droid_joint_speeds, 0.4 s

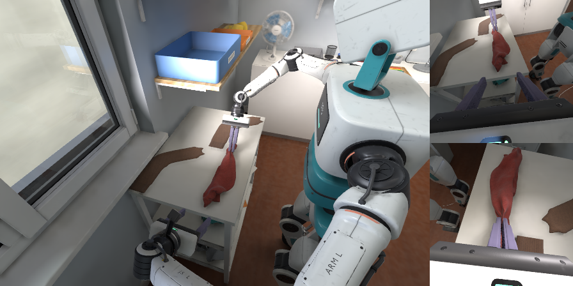R joints 84 53 -114 93 -58 45 -74, 453 -176 816, -2 56 -83, 100 4 0, 5. L joints 63 66 -81 80 -44 70 -95, 455 261 889, -3 -78 -62, -100 3 1, 84. Torso joints 378. Base. Camera 254 578 1545, 27 -70 -66, -94 -34 -2

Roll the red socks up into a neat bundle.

[0.00, 0.00, 0.00, 0.00, 0.00, 0.00, 0.00, 0.65, 0.00, 0.00, 0.00, 0.00, 0.00, 0.00, 0.00, 0.35, 0.000, 0.000, 0.000, 0.000]
